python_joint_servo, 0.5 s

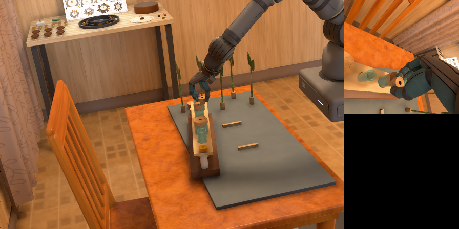R joints -11 34 0 97 129 -45 -97, 544 -1 173, -15 -13 -98, 76 -64 -3, 20, tips 13 22 104, 18 56 105, 3 54 106. Torso joints 573. Base. Camera 752 1483 845, -6 -90 -43, -99 12 -11
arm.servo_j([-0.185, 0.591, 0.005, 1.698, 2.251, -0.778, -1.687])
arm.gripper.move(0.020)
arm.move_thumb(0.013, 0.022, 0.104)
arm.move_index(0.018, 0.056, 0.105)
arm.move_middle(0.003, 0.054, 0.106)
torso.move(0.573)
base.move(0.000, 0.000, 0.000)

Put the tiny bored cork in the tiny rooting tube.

arm.servo_j([-0.213, 0.650, 0.044, 1.654, 2.173, -0.693, -1.752])
arm.gripper.move(0.005)
arm.move_thumb(0.012, 0.028, 0.103)
arm.move_index(0.018, 0.052, 0.104)
arm.move_middle(0.003, 0.051, 0.105)
